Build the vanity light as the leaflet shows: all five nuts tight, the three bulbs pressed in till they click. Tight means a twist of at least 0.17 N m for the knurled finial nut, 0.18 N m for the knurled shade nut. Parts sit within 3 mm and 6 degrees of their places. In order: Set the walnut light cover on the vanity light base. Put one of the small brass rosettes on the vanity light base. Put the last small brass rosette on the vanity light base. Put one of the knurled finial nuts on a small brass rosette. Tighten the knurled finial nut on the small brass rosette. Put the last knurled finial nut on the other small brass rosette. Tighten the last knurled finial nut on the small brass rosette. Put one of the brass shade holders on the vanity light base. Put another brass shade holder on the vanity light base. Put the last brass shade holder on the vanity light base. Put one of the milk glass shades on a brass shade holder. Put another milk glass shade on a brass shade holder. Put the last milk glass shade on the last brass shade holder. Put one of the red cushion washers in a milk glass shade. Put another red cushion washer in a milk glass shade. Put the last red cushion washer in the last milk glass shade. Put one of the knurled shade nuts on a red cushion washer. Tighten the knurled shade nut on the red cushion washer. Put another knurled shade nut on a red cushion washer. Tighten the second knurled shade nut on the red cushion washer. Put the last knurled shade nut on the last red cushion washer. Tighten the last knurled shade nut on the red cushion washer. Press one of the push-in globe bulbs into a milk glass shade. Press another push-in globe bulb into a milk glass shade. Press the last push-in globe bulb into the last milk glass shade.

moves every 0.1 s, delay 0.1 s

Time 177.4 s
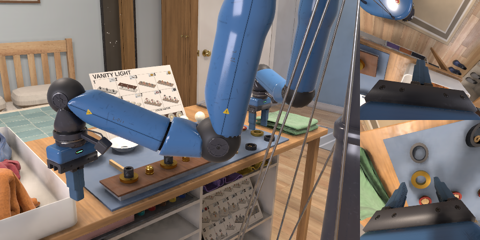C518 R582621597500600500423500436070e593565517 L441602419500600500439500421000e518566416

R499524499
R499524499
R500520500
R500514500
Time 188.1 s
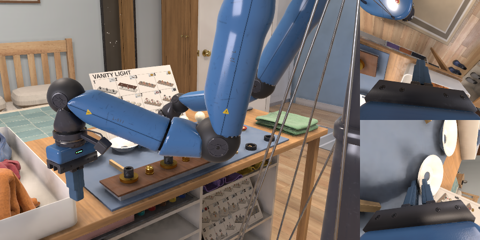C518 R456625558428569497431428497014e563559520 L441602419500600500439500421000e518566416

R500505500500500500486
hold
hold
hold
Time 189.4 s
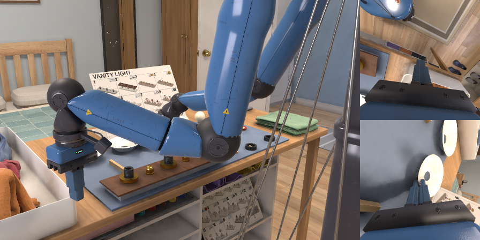C518 R457625557428570497430428497005e563559520 L441602419500600500439500421000e518566416

R519493474500500500500
R526490464
R531488458
R533488455
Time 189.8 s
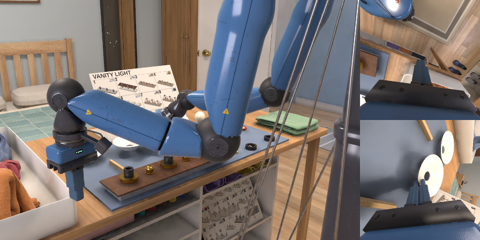C518 R465619546429570497430429497005e576564511 L441602419500600500439500421000e518566416

R533488454
R533487454
R533487454
R531489457
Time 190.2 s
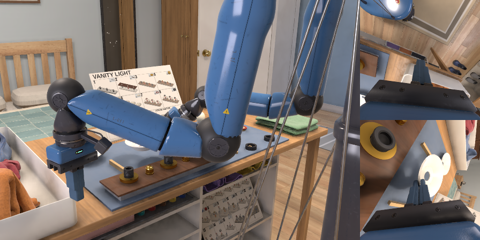C518 R480611526429570497430429497005e596567500 L441602419500600500439500421000e518566416

R528491461
R523493468
R518496475
R511499483
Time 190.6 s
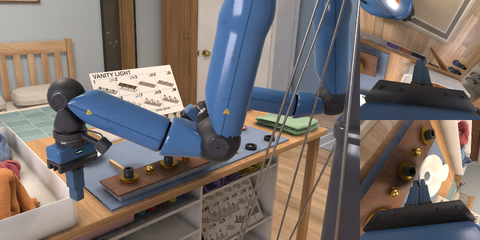C518 R492604509429570497430428497005e613565497 L441602419500600500439500421000e518566416

R506502490
R503504496
hold
hold
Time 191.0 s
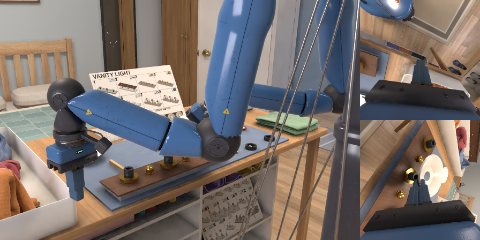C518 R496602504429570497430428497005e617564498 L441602419500600500439500421000e518566416

hold
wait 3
R505511499
R510516500
R512519500500500501500
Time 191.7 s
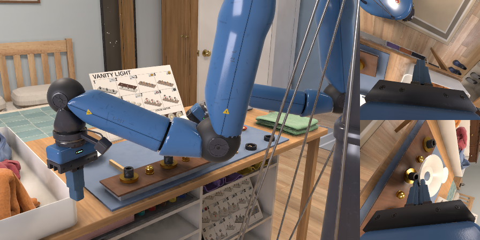C518 R496602504428570497430428497005e618564498 L441602419500600500439500421000e518566416

R511520500
R507519500
R502514500
R500510500
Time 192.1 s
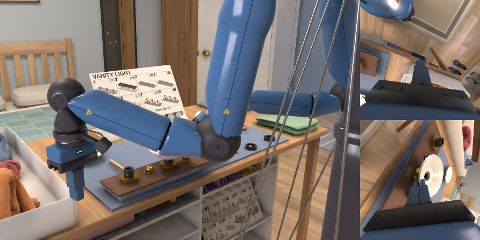C518 R501609504428570497431428497005e622563497 L441602419500600500439500421000e518566416

hold
hold
hold
R500510500
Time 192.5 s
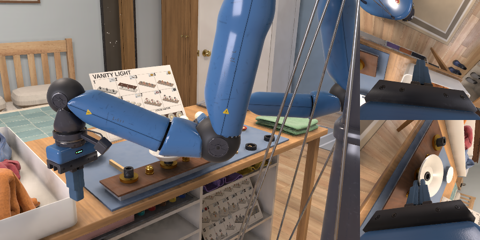C518 R501610504428570497430428497005e622563497 L441602419500600500439500421000e518566416

R500516500
R500517500
R500515500
R500510500
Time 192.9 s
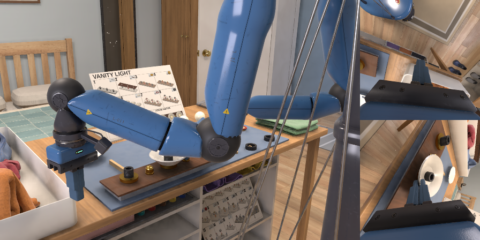C518 R501614504428570497431428497005e622563497 L441602419500600500439500421000e518566416

hold
R500506500
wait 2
R500506500500500500514
R500506500500500500509
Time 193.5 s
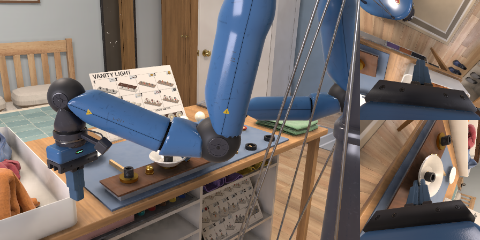C518 R501615504428569496431428497005e622563497 L441602419500600500439500421000e518566416

hold
hold
hold
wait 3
R505501500
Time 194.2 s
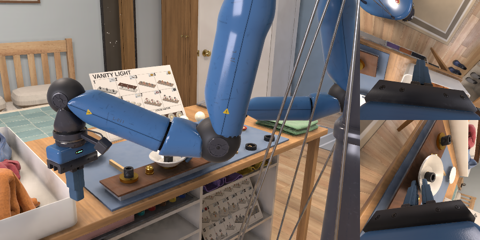C518 R501615504428569496431428497014e622563497 L441602419500600500439500421000e518566416

R511495501
R517490501500501499500
R519487501500502500500
R513488503500502500500
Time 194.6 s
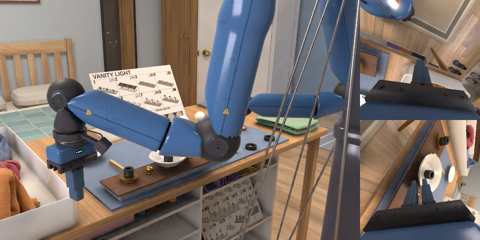C518 R505611505428570497430428498014e626562496 L441602419500600500439500421000e518566416

R505493508500503500500
R498501517500505500500
R493508527500506500500
R489513540500508500500
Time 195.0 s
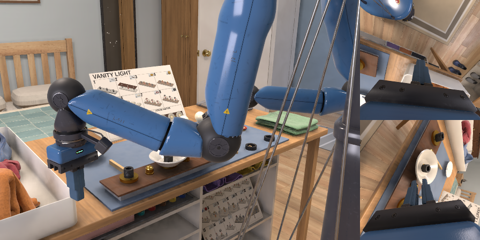C518 R509605509428570501430428501014e629560494 L441602419500600500439500421000e518566416

R488516551500511500500
R487516556500512500500
R487516558501512500500
R487516558501512500500
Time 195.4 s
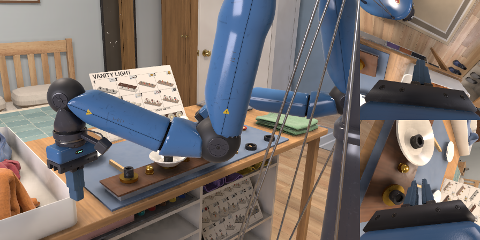C518 R503609530429569511432428512014e617564490 L441602419500600500439500421000e518566416

R487516558500513499500
R487515558500513499500
R487515556501512500500
R489514549501510500500
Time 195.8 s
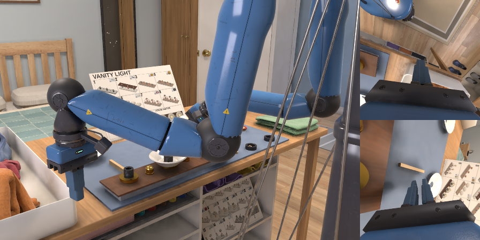C518 R497614556432570524435428524014e602567496 L441602419500600500439500421000e518566416

R492513539500508500500
R494510526500506500500
R496508516
R499507507
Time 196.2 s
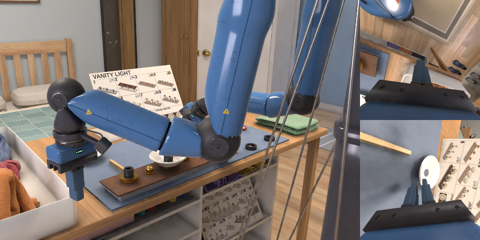C518 R493617573436570532438428532014e592567503 L441602419500600500439500421000e518566416

hold
hold
R500505500
hold
hold
